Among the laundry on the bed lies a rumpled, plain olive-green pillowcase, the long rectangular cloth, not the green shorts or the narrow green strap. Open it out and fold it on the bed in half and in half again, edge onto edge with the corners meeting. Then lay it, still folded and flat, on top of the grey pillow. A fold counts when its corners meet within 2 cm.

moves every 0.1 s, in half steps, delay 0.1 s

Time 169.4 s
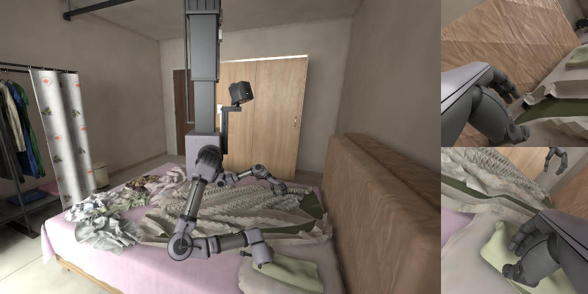C514 R551693433505599513538486591024t515527624i522567625m505567625r487567622l468568610e463633397 L607664547529590467440543567046t514484624i523423625m505423625r487423622l466422610e502653582

hold
Rt500497500
R501502502502500499500
R500514507508500497500
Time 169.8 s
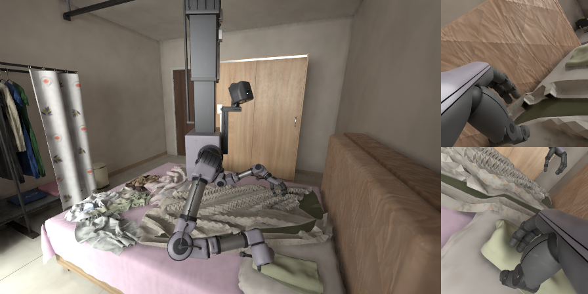C514 R551693433505599513539486591040t515519624i523574625m505574625r487574622l466574610e464632396 L607663547529590467440543567046t514484624i523423625m505423625r487423622l466422610e502653582

R500526517515500494500t500501500i500499500m500499500r500499500
R500532523518500491500
R498534521518500491500l500499500
R499532518517500492500t500504500r500497500l501496500
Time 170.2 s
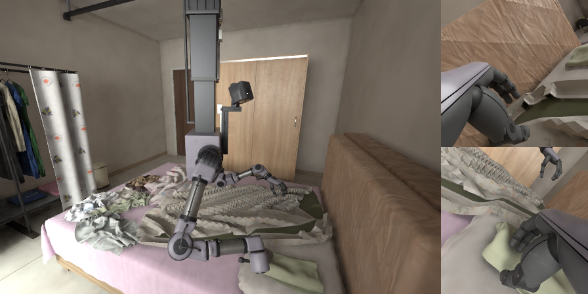C514 R552699437510597524538474589038t515520624i523573625m505573625r487574622l466575610e463635399 L607663547529590467440543567046t514484624i523423625m505423625r487423622l466422610e502653582

R499526516515500494500t500501500r500499500l500499500
R500514510
R500504503504500499500r500501500
hold
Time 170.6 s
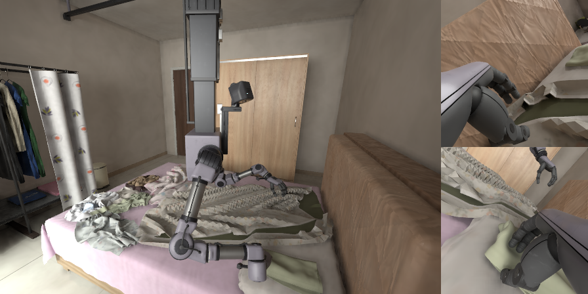C514 R552703440514594533536465586037t515521624i523573625m505573625r487572622l466573610e464638402 L607663547529590467440543567046t514484624i523423625m505423625r487423622l466422610e502653582

hold
hold
hold
R500504500
R499508498
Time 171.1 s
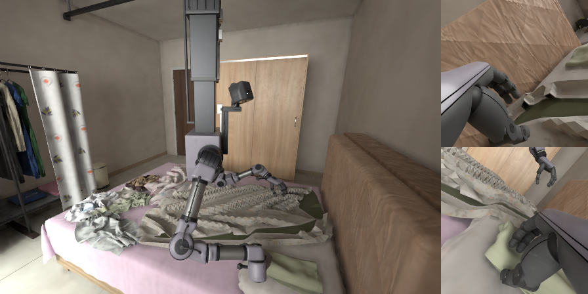C514 R552703440514593533536464586037t515521624i523573625m505573625r487573622l466573610e464638402 L607663547529590467440543567046t514484624i523423625m505423625r487423622l466422610e502653582

R497512500
R498512501
R500500500
Rm500499500
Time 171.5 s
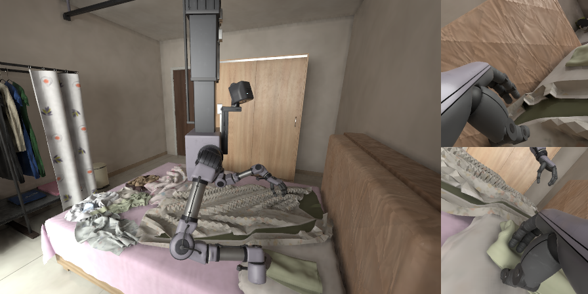C514 R551705440514593533536465586036t515522624i523573625m505573625r487573622l466573610e464638403 L607663546529590467440543567046t514484624i523423625m505423625r487423622l466422610e502653582

Rt500498500
Rt500499500
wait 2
Ri500501500r500499500
R501500504t500503500i500497500m500496500r500496500l501497500
R502498509t500504500i499494500m500495500r500495500l501496500
R504496512i499491500m500495500r500495500l501496500
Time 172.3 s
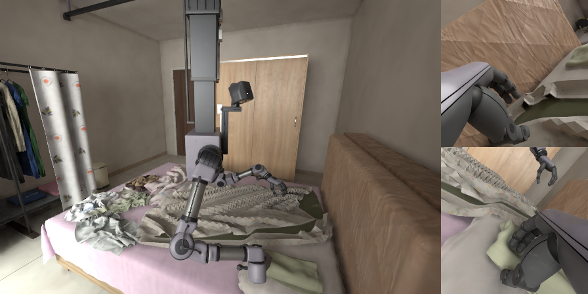C514 R551704440514594533536465586036t515521624i523573625m505572625r487571622l467573610e464638403 L607664547529590467440543567046t514484624i523423625m505423625r487423622l466422610e502653582

R504498509t500505500i500496500m500494500r500495500l501495500
R503498508497500500500t500507500i500496500r500495500l501495500
R503496508t500504500i500496500m500495500r500494500l501494500
R504496509500500500500t500504500m500495500r500494500l501494500
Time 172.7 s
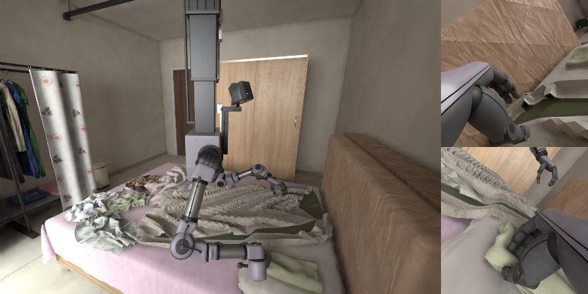C514 R552703442514594532536465586023t515527624i522565625m505565625r488565622l468566610e464639405 L607663547529590467440543567046t514484624i523423625m505423625r487423622l466422610e502653582

R504496509t500504500i500496500m500495500r501494500l501494500
Rt500504500i500496500m500495500r501494500l501494500
R501498502t500504500i500496500m500495500r501494500l501494500
Rt500505500i500496500m500495500r501494500l501494500
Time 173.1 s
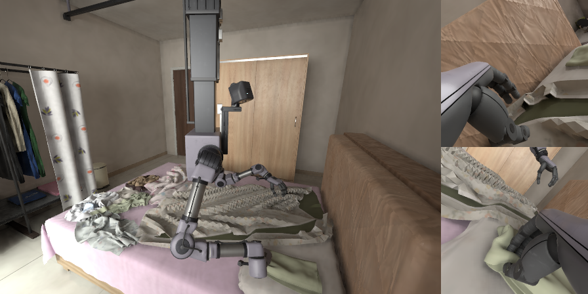C514 R553703444514594532536465586011t515532624i522559625m505558625r488556622l470558610e464640406 L607663547529590467440543567046t514484624i523423625m505423625r487423622l466422610e502653582

R502498499t500505500i500496500m500495500r501494500l501493499
R500492497t500506500i500495500m500494500r501494499l501493499
R499484496t500507499i499495500m500493499
R496480491t500504499i499494500m500492499
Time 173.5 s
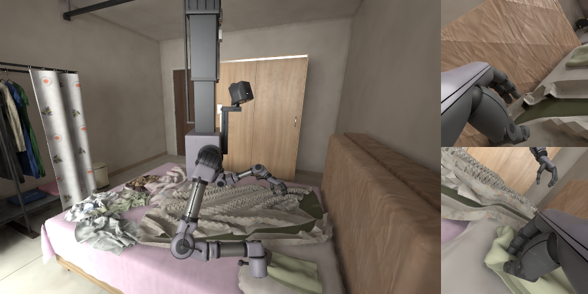C514 R553702443514594532536465586006t515534625i521556626m505554627r489550622l471550609e464640406 L607663547529590467440543567046t514484624i523423625m505423625r487423622l466422610e502653582

R494480489i499493499
R497486492t500507499i500495499m500495498r500499500
Rt502521494i499490496m500493495
Rt504533487i499484493m500489494
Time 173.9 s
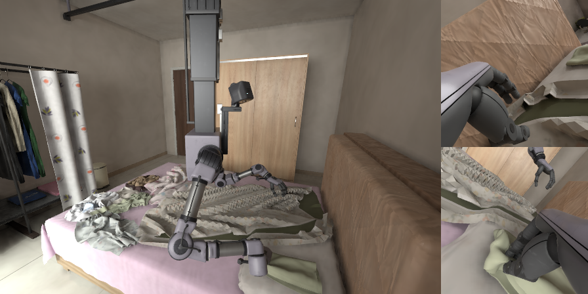C514 R552698441514594532536465586005t515532626i521552626m505551628r489548621l472548609e463636401 L607664547529590467440543567046t514484624i523423625m505423625r487423622l466422610e502653582

Rt505540481i498480491m500486493
hold
hold
R497504492496500501500i498479490m500486492
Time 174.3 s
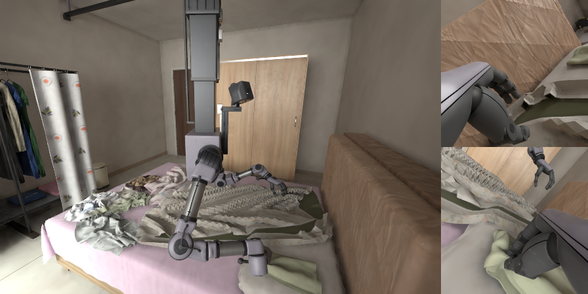C514 R552698442514594532536465586000t515538625i521552626m505552628r489548622l472548609e463636401 L607663547529590467440543567046t514484624i523423625m505423625r487423622l466422610e502653582

R494510485491500504500
R490512480488500507500t504537481m500485492
R490512480486500505500
R490512480486500505500
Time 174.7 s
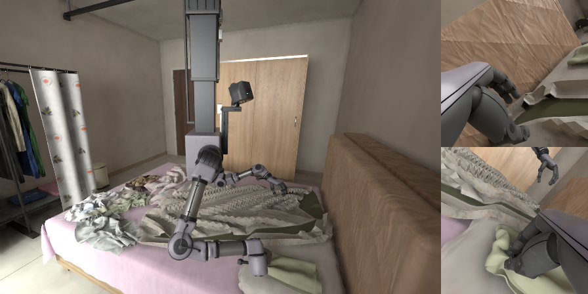C514 R551700439511596527537471588000t515538625i521552626m505552627r489548622l472548609e463636401 L607663547529590467440543567046t514484624i523423625m505423625r487423622l466422610e502653582

R491512482486500505500
R492512483486500505500
R492512486486500505500
R494508492
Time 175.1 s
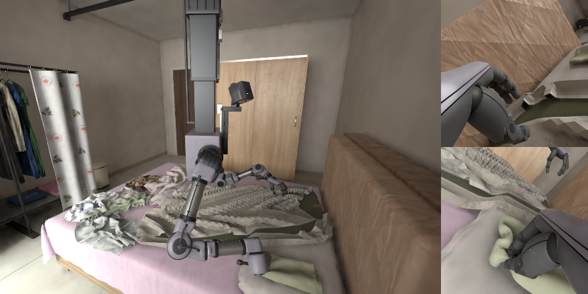C514 R549702434508598517538481591000t515538625i521552626m505551627r489548622l472548609e462636401 L607663547529590467440543567046t514484624i523423625m505423625r487423622l466422610e502653582

R498504497497500502500
hold
hold
hold
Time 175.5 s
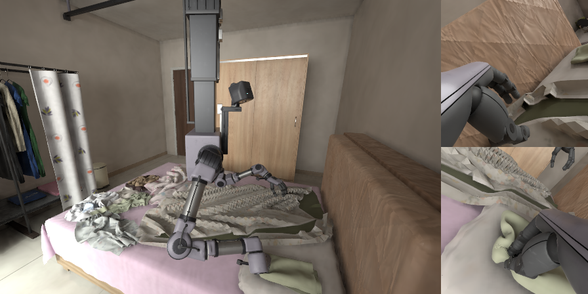C514 R549703433506599514538485591000t515538625i521552626m505551627r489548622l472548609e462637402 L607663547529590467440543567046t514484624i523423625m505423625r487423622l466422610e502653582

R498498501t504535483i498480491m500487493l500501501
R500496500t502525490i499486494m500491495r500501500l500502501
R500496500t500508497i500500499m500500497r499507500l499504500
R500494500t500504499m500500498r500504500l499504500
R500494500t499500500i500502499m500502498r499506500l499506500
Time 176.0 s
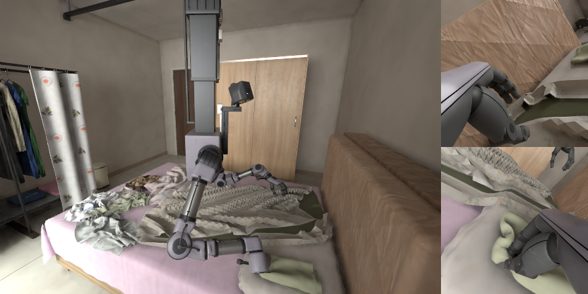C514 R549702433506599514538485591000t516538625i521554626m505553627r489550622l471550610e462636402 L607664547529590467440543567046t514484624i523423625m505423625r487423622l466422610e502653582

R500494500t499501500i500500499m500500498r500502500
R500494500t499499499i500503499m500503498r500505500l499504500
R499492498t500495498i501507498m500507498r499507500l498507500
R500482493502502499500t500490498i501511498m500511498r499508500
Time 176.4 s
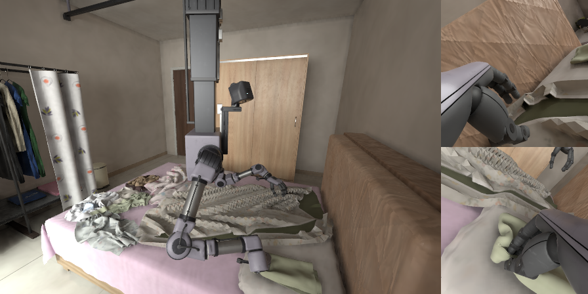C514 R549701433506599514538485591005t515537625i521556625m505557625r489555622l470556610e462635401 L607663547529590467440543567046t514484624i523423625m505423625r487423622l466422610e502653582

R499468486500504500500t500488499i501511500m500511500r499511500l498510500
R498458477500504500500t500489500i501510501m500510501r499509500
R500454470500506500500t500497501i500502501m500502501r500505500l499506500
R507464460t500497501i500503501m500503501r500505500l499506500
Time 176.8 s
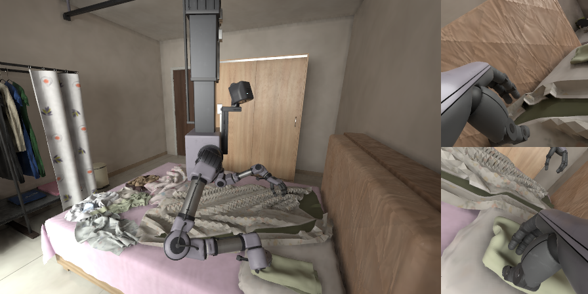C514 R548694430507599513541485590032t515524623i523570625m505571625r487568622l468568610e462623388 L607663547529590467440543567046t514484624i523423625m505423625r487423622l466422610e502653582

R514474452501504502500t500497501i500502501r500504500l499506500
R519484448501504502500t500496500i500504500m500504500r500505500l499505500
R521490447500504500500t500499500i500501500m500501500r500501500l500501500
R519494446t500497500i500503500m500503500r500503500l499503500
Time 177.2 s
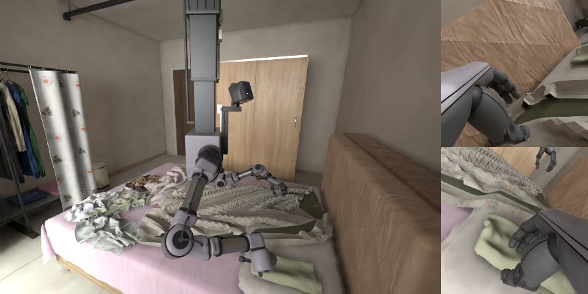C514 R551689421506599514544485589037t515521624i523573625m505573625r487573622l466574610e467613378 L607663547529590467440543567046t514484624i523423625m505423625r487423622l466422610e502653582

R521494444500504500500t500499500i500501500m500501500r500501500l500501500
R522492449500504500500t500497500i500503500m500503500r500503500l499503500
R521492457
R511494474500502500500l500501500
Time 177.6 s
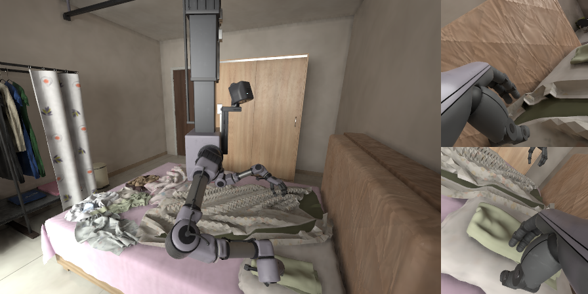C514 R556687408507599513546485588042t514518624i523575625m505576625r487576622l466576610e473605372 L607663547529590467440543567046t514484624i523423625m505423625r487423622l466422610e502653582

hold
hold
R500502500
hold
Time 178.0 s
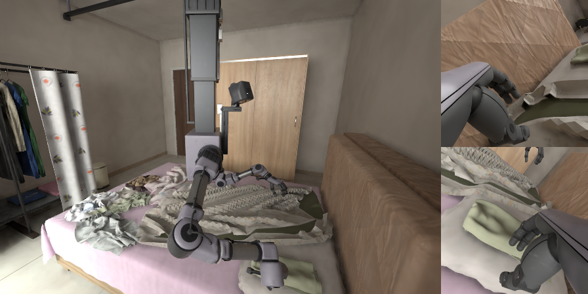C514 R557686406507599513547485587044t514517624i523576625m505577625r487577622l466577610e474604372 L607664547529590467440543567046t514484624i523423625m505423625r487423622l466422610e502653582

hold
R517498510498512501500
R534498519497524502500
R543496525496532505500
